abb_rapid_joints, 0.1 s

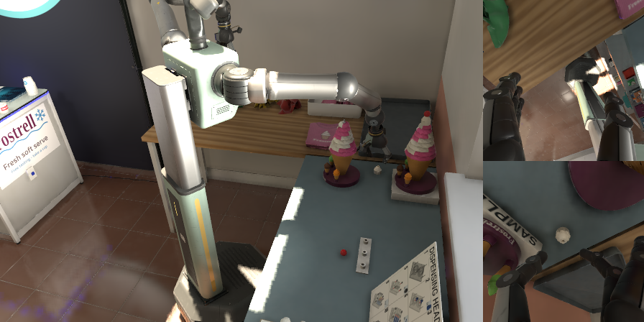R joints 88 38 -127 66 -41 7 28, 668 -362 869, 24 4 -97, -12 99 1, 51, tips 0 -35 145, 23 103 129, 0 34 147, -23 103 129. L joints 168 60 -139 136 -84 39 -118, 347 320 1244, 0 0 -100, 0 -100 0, 126, tips 0 76 145, 23 -74 147, 0 -74 147, -23 -74 147. Torso joints 840. Base. Camera -568 -1346 1902, 40 73 -55, 84 -54 -10
T_ROB_R: MoveAbsJ [87.8,38.5,-126.6,66.4,-40.6,6.7,27.8], vmax, fine, tool0;
T_ROB_R: g_MoveTo 51.4;
T_ROB_R: Set_thumb [0.0,-35.4,145.3];
T_ROB_R: Set_index [23.0,102.6,129.1];
T_ROB_R: Set_middle [0.0,33.7,146.5];
T_ROB_R: Set_ring [-23.0,102.6,128.9];
T_ROB_L: MoveAbsJ [168.3,59.6,-138.9,136.0,-84.2,39.3,-117.8], vmax, fine, tool0;
T_ROB_L: g_MoveTo 126.1;
T_ROB_L: Set_thumb [0.0,75.7,144.9];
T_ROB_L: Set_index [23.0,-74.1,146.5];
T_ROB_L: Set_middle [0.0,-74.1,146.5];
T_ROB_L: Set_ring [-23.0,-74.1,146.5];
Set_torso [840.5];
Set_base [0.0,0.0,0.0];

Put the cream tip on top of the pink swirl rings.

T_ROB_R: MoveAbsJ [86.6,39.0,-125.1,66.2,-40.8,5.8,27.0], vmax, fine, tool0;
T_ROB_R: Set_thumb [0.0,-35.3,145.4];
T_ROB_R: Set_index [23.0,102.5,129.2];
T_ROB_R: Set_middle [0.0,33.6,146.6];
T_ROB_R: Set_ring [-23.0,102.1,129.5];
T_ROB_L: MoveAbsJ [168.3,59.5,-138.9,135.9,-84.3,39.4,-117.8], vmax, fine, tool0;
Set_base [-0.1,-0.2,0.0];
